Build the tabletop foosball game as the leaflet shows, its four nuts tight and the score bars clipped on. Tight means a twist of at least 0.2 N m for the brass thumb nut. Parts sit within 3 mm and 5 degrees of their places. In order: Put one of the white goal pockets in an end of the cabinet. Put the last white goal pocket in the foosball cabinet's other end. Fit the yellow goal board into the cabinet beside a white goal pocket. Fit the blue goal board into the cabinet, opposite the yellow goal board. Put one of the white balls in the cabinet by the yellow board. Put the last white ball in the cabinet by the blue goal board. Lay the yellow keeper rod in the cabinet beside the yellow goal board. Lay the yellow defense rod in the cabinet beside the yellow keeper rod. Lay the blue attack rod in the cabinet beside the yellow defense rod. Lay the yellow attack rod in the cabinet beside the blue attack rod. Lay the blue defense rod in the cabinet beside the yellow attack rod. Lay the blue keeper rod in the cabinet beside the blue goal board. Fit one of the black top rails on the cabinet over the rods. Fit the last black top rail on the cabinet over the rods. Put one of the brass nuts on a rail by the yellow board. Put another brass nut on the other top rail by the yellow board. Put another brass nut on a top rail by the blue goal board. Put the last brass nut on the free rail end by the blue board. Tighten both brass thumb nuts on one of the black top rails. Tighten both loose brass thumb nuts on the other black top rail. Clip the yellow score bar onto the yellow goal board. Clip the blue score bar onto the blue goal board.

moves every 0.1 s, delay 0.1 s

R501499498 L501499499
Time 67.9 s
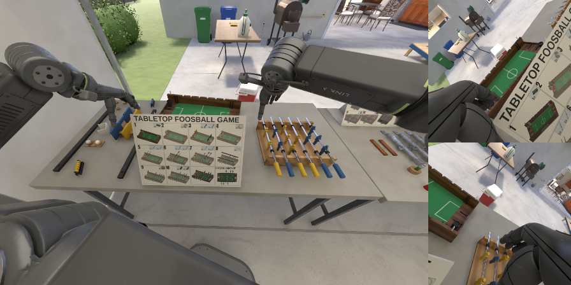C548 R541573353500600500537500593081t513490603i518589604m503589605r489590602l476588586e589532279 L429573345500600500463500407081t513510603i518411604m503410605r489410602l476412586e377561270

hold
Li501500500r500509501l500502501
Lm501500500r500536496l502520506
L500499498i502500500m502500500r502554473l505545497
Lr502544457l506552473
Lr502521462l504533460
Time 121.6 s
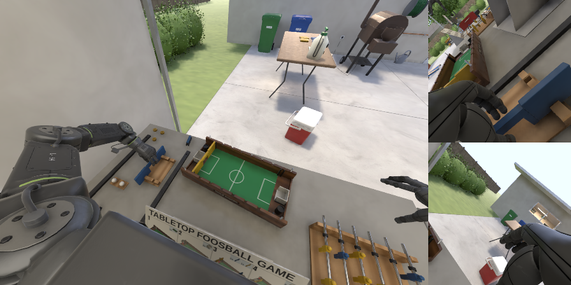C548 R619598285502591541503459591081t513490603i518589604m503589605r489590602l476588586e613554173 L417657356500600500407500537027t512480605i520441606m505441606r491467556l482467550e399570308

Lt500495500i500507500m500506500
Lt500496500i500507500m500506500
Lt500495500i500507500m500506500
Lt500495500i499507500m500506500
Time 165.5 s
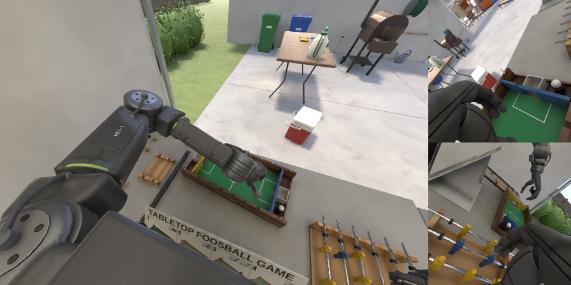C548 R620629239493599507422490562047t513509604i520567606m505570605r492534556l483533550e608558166 L537624312501600500417501444035t513484604i520437606m505437605r492467556l482467550e447559332

R498519469496482494500t500503500i500496500m500495500e504489504 L414480540501495499500
R499510480i500499500m500499500e504490504 L415479540503495496500
Rt500506499i500494499m500496499r500500499l500500499 L416479539504494495500
R499501496499498499500t500502500i500499500m500498500r500500499 L417478537506493493500
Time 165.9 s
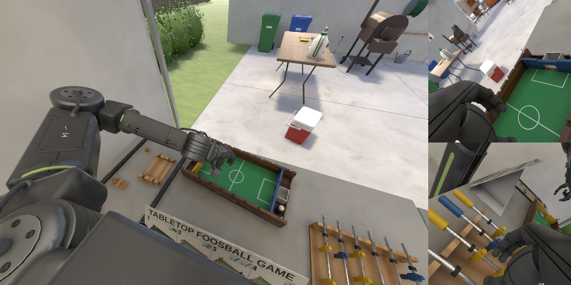C548 R620638226499600501408499540028t513519605i520559606m505560605r492534556l483533550e609555167 L506618327503600502420503439035t513484604i520437606m505437605r492467556l482467550e414553322

Rt500506499i500496499m500497499 L418476536508493491500
Rt500499500i500502500m500500501r500500501 L415474535510492489500
Rr500500501 L413473535512492488500
Rm500501500 L419473532512492487500e462516416
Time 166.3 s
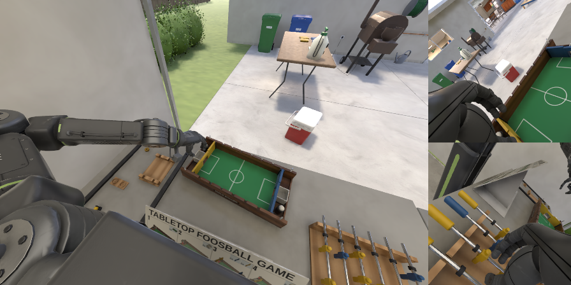C548 R620638225500600500408500538020t513524604i520556605m505557605r492534555l482533550e609555167 L480610340512599510426516435035t513484604i520437606m505437605r492467556l482467550e388554298

L429473528513492488500e476514431
Rt500499500 L445476522512493489500e487511450
L459480517510494492500e492507464
L475487511
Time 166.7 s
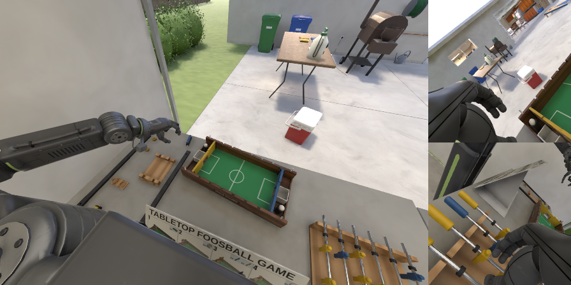C548 R621638225500600500408500538024t513522604i520558605m505558605r492534556l482533550e609555168 L457601350524594524435534432035t513484604i520437606m505437605r492467556l482467550e377558274

L487494506503498498500
L495498502
hold
hold
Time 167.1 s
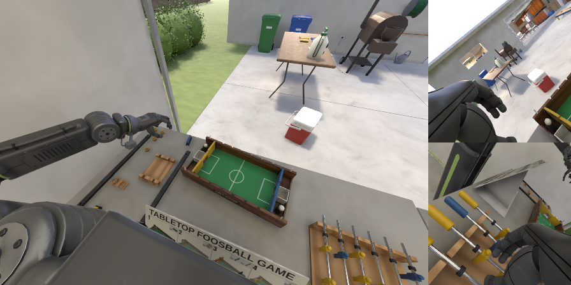C548 R620638225500600500408500538024t513521604i520558605m505558605r492534556l482533550e609555168 L451598353527591530439541432035t513484604i520437606m505437605r492467556l482467550e376559269

hold
hold
hold
R501500500 L501501499
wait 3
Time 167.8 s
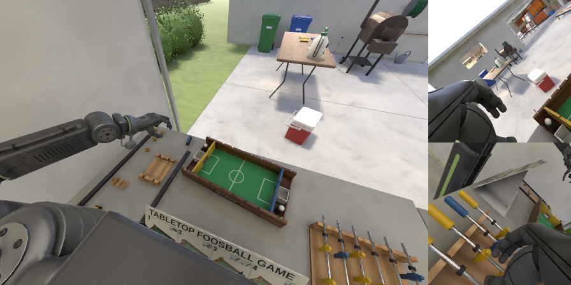C548 R621638225500600500408500539024t513521604i520558605m505558605r492534556l482533550e609555168 L451599353527591530439541432035t513484604i520437606m505437605r492467556l482467550e376559269

hold
R500510499500499500500
R501521498
R501532498500498500500
R502536498
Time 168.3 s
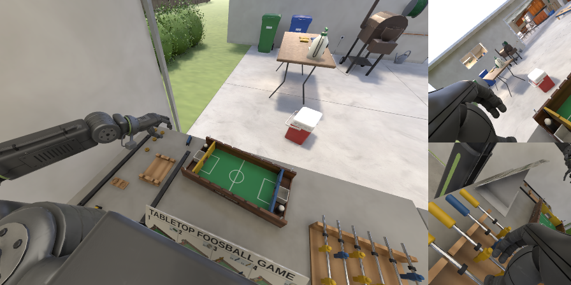C548 R621641225500600500407500538024t513521604i520558605m505558605r492534556l482533550e611555169 L451599353527591530439541432035t513484604i520437606m505437605r492467556l482467550e376559269

R501534498
R500528499e513501520
R499518499
hold
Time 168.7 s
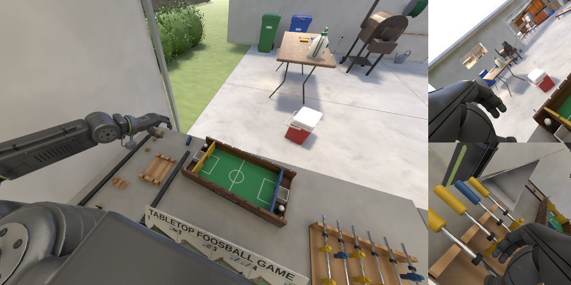C548 R621652225500600500407500537024t513521604i520558605m505558605r492534556l482533550e615557176 L451599353527591530439541432035t513484604i520437606m505437605r492467556l482467550e376559268

hold
hold
hold
R499498499
hold
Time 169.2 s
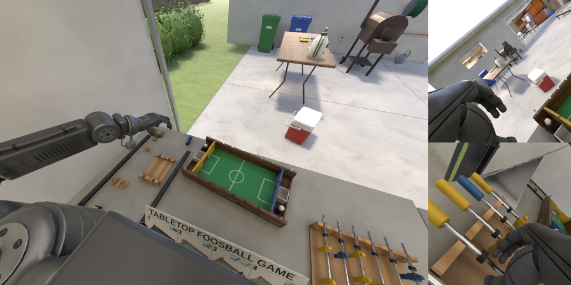C548 R621654225500600500407500537024t513521604i520558605m505558605r492534556l482533550e616557178 L451598353527591530439541432035t513484604i520437606m505437605r492467556l482467550e376559269

R499498499
hold
hold
R499499500
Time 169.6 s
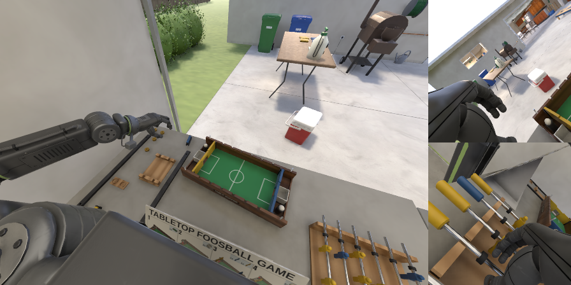C548 R621654225500600500407500537024t513521604i520558605m505558605r492534556l482533550e616556177 L451598353527591530439541432035t513484604i520437606m505437605r492467556l482467550e376559269

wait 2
Rt500504500i500496500m500496500
hold
Rt500504500i500496500m500496500
Rt500503500i500496500m500496500
Rt500503500i500496500m500496500
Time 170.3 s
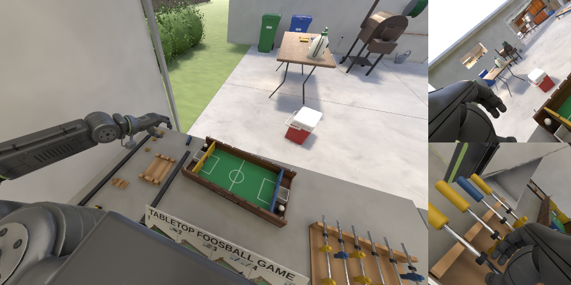C548 R621654225500600500407500537017t513525604i520554605m505554605r492534556l482533550e616556177 L451598353527591530439541432035t513484604i520437606m505437605r492467556l482467550e376559269

Rt500503500i500496500m500496500
Rt500503500i500496500m500496500
Rt500504500i500496500m500496500
Rt500504500i500495500m500495500
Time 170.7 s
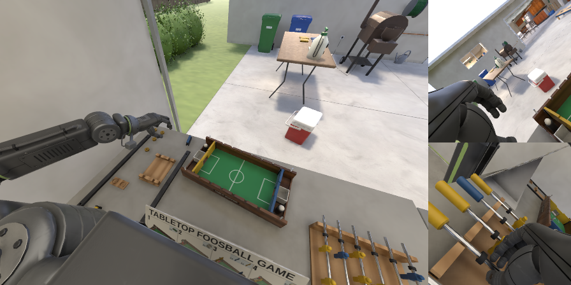C548 R621654225500600500407500537009t513528604i520550605m505549605r492534556l482533550e616556177 L451598353527591530439541432035t513484604i520437606m505437605r492467556l482467550e376559269

Rt500499500i500495500m500495500
Rt500501500i500497500m500499500
Rt500507498i499498499m500499499r500500499
Rt501513496i499498498m499498498r500500497l500500498
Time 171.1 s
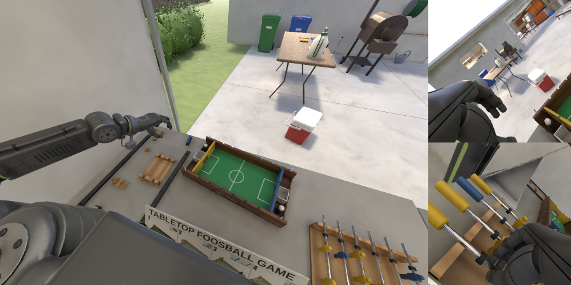C548 R621654225500600500407500537006t513527605i520545606m506546606r492534556l482533550e616556177 L451598353527591530439541432035t513484604i520437606m505437605r492467556l482467550e376559269

Rt501515495i499496498m499495498
Ri499494497m499494497l501500498
Rr500500498l501500498
Rr500500498
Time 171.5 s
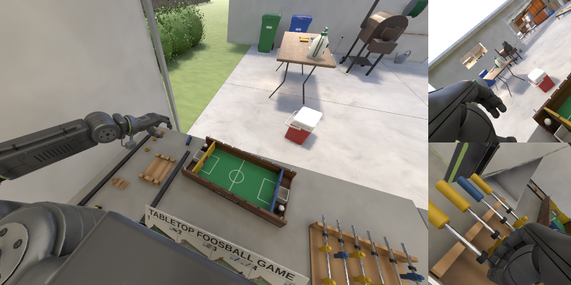C548 R621654225500600500407500537003t513530604i520546605m505546605r492534553l482533548e616556177 L451598353527591530439541432035t513484604i520437606m505437605r492467556l482467550e376559269

Ri499494498r500500498l500500498
Rr500500498l500500498
hold
Rr500500498l500501498
R500497500
R500494500
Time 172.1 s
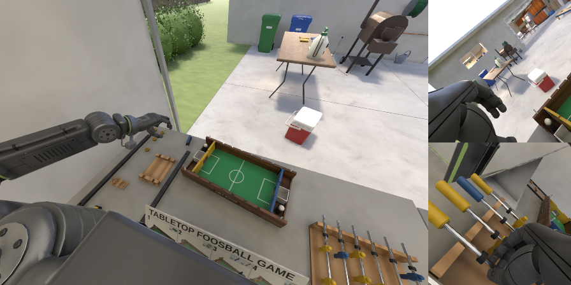C548 R621654225500600500407500537003t513530604i520546605m505546605r492533549l482533544e616556177 L451598353527591530439541432035t513484604i520437606m505437605r492467556l482467550e376559269

R500490499r500501499l500501499
R499487498
R499482498
R499474499
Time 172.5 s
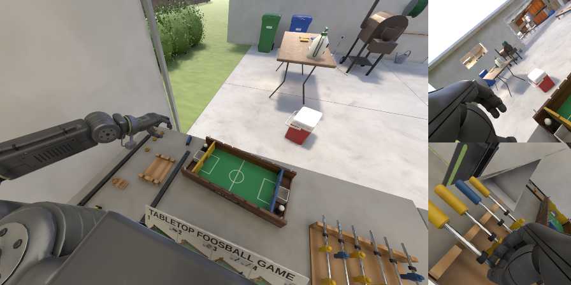C548 R621651225500600500407500537003t513530604i520546605m505546605r492534548l482535543e615556175 L451598353527591530439541432035t513484604i520437606m505437605r492467556l482467550e376559268

R501458500r499501499
R501442502
R498430505e481480477
R492426511500501500500e485472484
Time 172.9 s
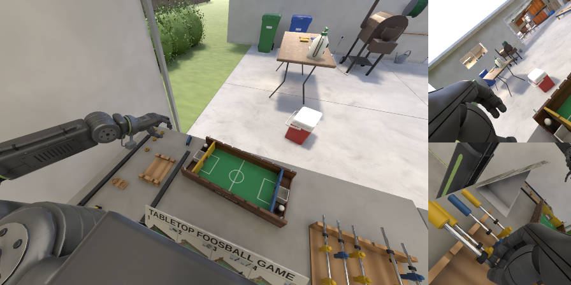C548 R621637225500600500407500537003t513530604i520546605m505546605r491535547l482535543e611553169 L451598353527591530439541432035t513484604i520437606m505437605r492467556l482467550e376559269

R480437524e494471496
R469453539e504479508
R461473552500501501500e514494518
R457488559
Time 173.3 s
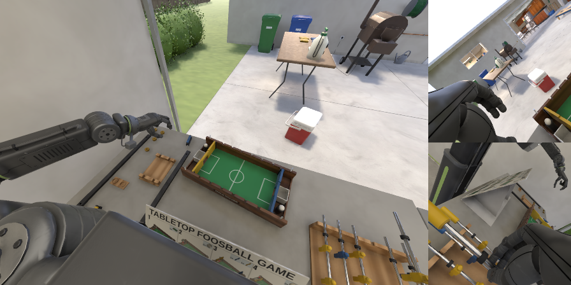C548 R615617233501600500407501538003t513530604i520546605m505546605r491535547l482535543e608545166 L451598353527591530439541432035t513484604i520437606m505437605r492467556l482467550e377559269

R455496563
R454499565501502501500
R454499565
R454498564501502501500
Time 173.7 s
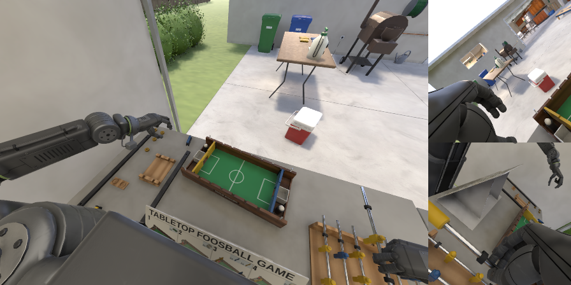C548 R601616254501600499408501539003t513530604i520546605m505546605r491535547l482535543e615548176 L451599353527591530439541432035t513484604i520437606m505437605r492467556l482467550e376559269

R454499562
R454500561501502501500
R452500560
R450499560501502500500
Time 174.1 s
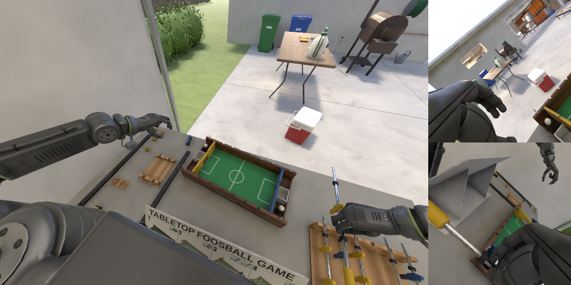C548 R587616274500600499408501540003t513530604i520546605m505546605r491535547l482535543e623555194 L451599353527591530439541432035t513484604i520437606m505437605r492467556l482467550e376559268

R447498559
R445497558501502500500e499519576
R444497556e493516576
R445498553502502500500e487513574
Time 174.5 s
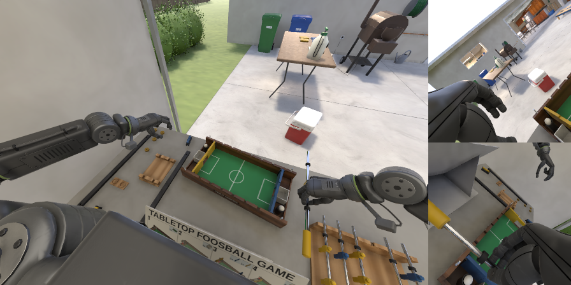C548 R571616293500600499409501542003t513530604i520546605m505546605r491535547l482535543e626563217 L451599353527591530439540432035t513484604i520437606m505437605r492467556l482467550e376559268

R443499550502502500500e482511571
R441500547
R438499544501502501500
R436499542501502501500
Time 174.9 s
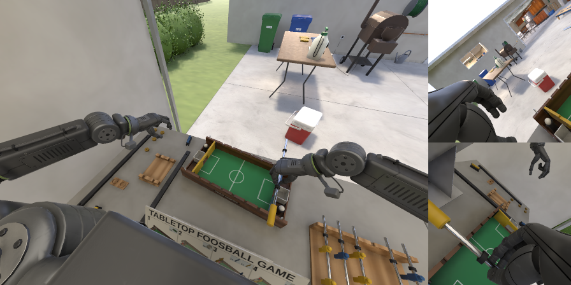C548 R553615309501600499410501544003t513530604i520546605m505546605r491535547l482535543e621567241 L451599352527591530439541432035t513484604i520437606m505437605r492467556l482467550e376559268

R435499539i498493497r500501499
R434499537502502500500e457503559
R432500535e452500557
R430500534501502500500
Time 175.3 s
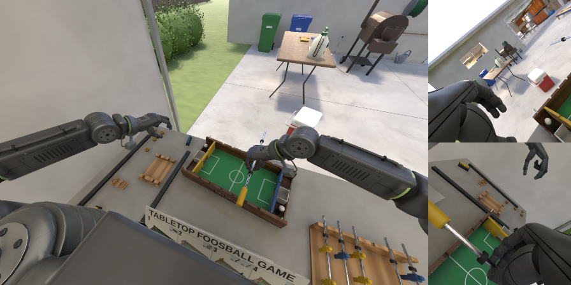C548 R532615323500600499411501545003t512530604i520546605m505546605r491536547l482535543e610570261 L451599352527591530439541432035t513484604i520437606m505437605r492467556l482467550e376559268

R429499533501502500500
R431500533501502500500
R432507532
R434518529502502500500
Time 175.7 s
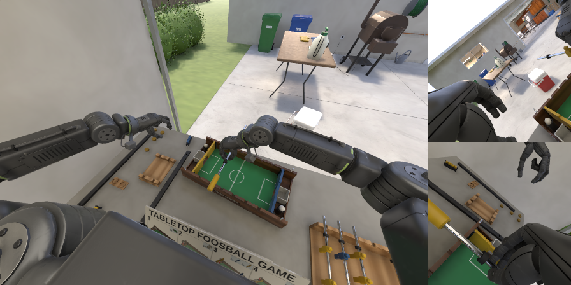C548 R510616334501600499412501547003t512530604i520545605m505546605r491536547l482535543e592570278 L451599352527591530439540432035t513484604i520437606m505437605r492467556l482467550e377559267

R445536524
R459551518e450524511
R475561510
R487562504
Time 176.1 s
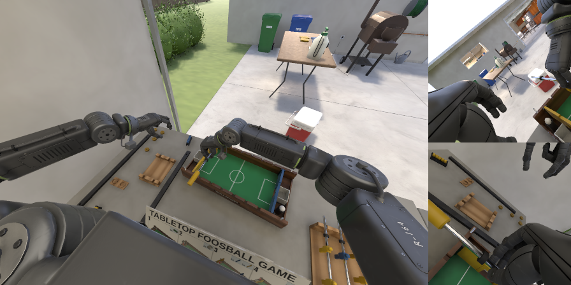C548 R493627342501600499412501548003t512530604i520545605m505546605r491536547l482535543e574575286 L451599352527591530439541432035t513484604i520437606m505437605r492467556l482467550e377559267

R494554499
R497543497
R498527497
hold
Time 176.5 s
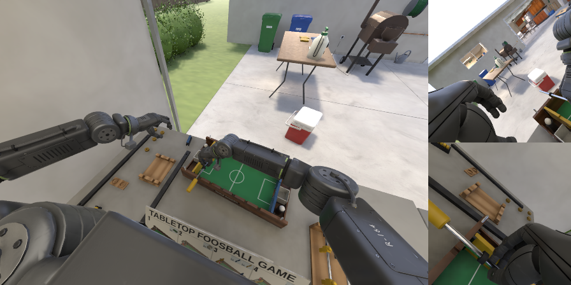C548 R490644343500600500413500548003t512530604i520545605m505546605r491536547l482535543e566584284 L451599352527591530439541432035t513484604i520437606m505437605r492467556l482467550e377559267

R500504499
hold
hold
hold
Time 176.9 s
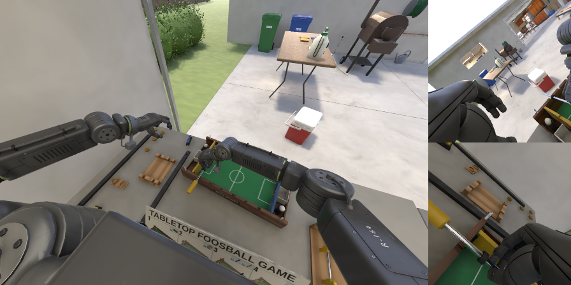C548 R490647343500600501413500548003t512530604i520545605m505546605r491536547l482535543e565586284 L451599352527591530439541432035t513484604i520437606m505437605r492467556l482467550e377559267

hold
hold
R501498498
hold
hold
R501499498
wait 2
R500502498498500502500
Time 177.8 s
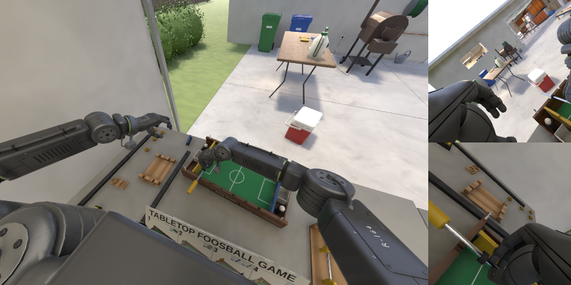C548 R490646343500600501413500548003t512530604i520545605m505546605r491536547l482535543e565586284 L451599352527591530439541432035t513484604i520437606m505437605r492467556l482467550e377559267

R500505498496500503500
R500507499496500503500
R500507500
R501506500
